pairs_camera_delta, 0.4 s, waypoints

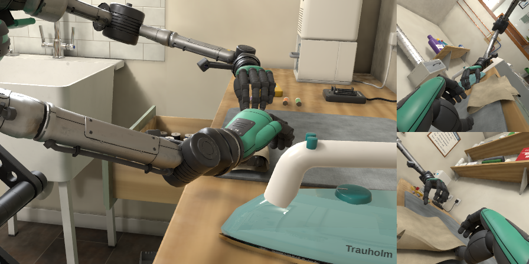R 110 32 749, 45 46 77, 44 -86 26, 21, tips 15 29 125, 21 65 125, 4 65 126, -12 65 122, -28 68 109. L 103 -44 921, 0 91 -41, -4 41 91, 38, tips 15 -20 124, 21 -73 125, 4 -73 125, -12 -74 122, -28 -75 109. Camera 471, 3 -95 -31

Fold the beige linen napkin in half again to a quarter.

R: position x=-23 y=+2 z=-30 grip=+1 thumb thumb_x=+0 thumb_y=-1 thumb_z=-1 index index_x=-1 index_y=+0 index_z=+0 middle middle_x=+0 middle_y=+1 middle_z=+0 ring ring_x=+0 ring_y=-1 ring_z=+0 little little_x=+0 little_y=+0 little_z=+0 | L: position x=+0 y=+0 z=+0 grip=+1 thumb thumb_x=+0 thumb_y=+0 thumb_z=+0 index index_x=+0 index_y=+0 index_z=+0 middle middle_x=+0 middle_y=+0 middle_z=+0 ring ring_x=+0 ring_y=+0 ring_z=+0 little little_x=+0 little_y=+0 little_z=+0
